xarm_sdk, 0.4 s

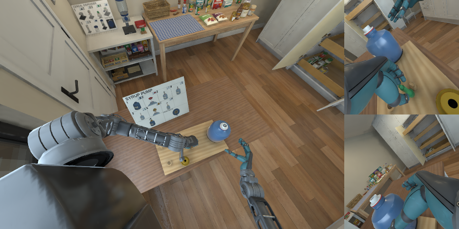R 570 -52 983, 6 96 -27, 100 -6 0, 96, tips 15 -12 123, 21 106 124, 4 106 125, -13 107 122. L 381 103 885, -1 0 -100, -97 24 1, 30, tips 15 -25 124, 24 -70 125, 6 -70 125, -10 -40 66. Base. Camera 196 51 1668, 25 36 -90, 82 -58 0
right.set_servo_cartesian([569.5, -52.2, 983.5, -179.6, -74.1, 86.0])
right.set_gripper_position(850)
right.move_thumb(15.0, -12.0, 123.1)
right.move_index(21.1, 105.7, 124.2)
right.move_middle(4.0, 106.2, 125.3)
right.move_ring(-12.5, 106.7, 121.6)
left.set_servo_cartesian([380.6, 103.1, 885.1, 179.5, -0.1, -104.0])
left.set_gripper_position(264)
left.move_thumb(15.1, -25.1, 124.0)
left.move_index(23.9, -69.5, 125.3)
left.move_middle(6.4, -70.4, 125.1)
left.move_ring(-10.0, -40.0, 65.6)
base.move(0.0, 0.0, 0.0)

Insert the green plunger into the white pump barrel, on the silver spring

right.set_servo_cartesian([569.6, -52.5, 983.5, -179.6, -74.1, 86.0])
right.move_thumb(14.9, -11.9, 123.1)
right.move_index(21.1, 105.6, 124.3)
left.set_servo_cartesian([380.7, 103.4, 885.7, 179.5, -0.1, -104.0])
left.set_gripper_position(143)
left.move_thumb(15.3, -32.0, 124.7)
left.move_index(23.9, -60.4, 125.8)
left.move_middle(6.4, -61.3, 125.5)
left.move_ring(-10.0, -40.0, 66.5)
